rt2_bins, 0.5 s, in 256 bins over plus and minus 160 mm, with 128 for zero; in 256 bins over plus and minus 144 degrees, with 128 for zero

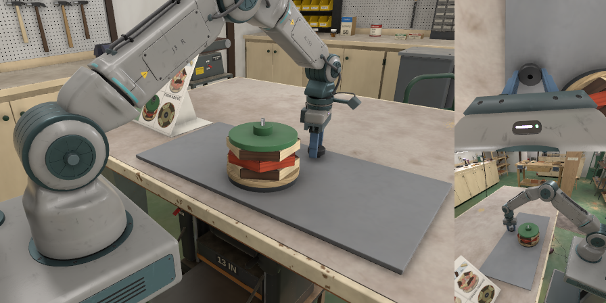R 685 -16 32, -1 0 -100, -92 -39 1, 46. Base. Camera -54 -531 426, 58 70 -41, 76 -65 -4

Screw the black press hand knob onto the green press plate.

0 128 128 145 128 128 128 173 128 128 128
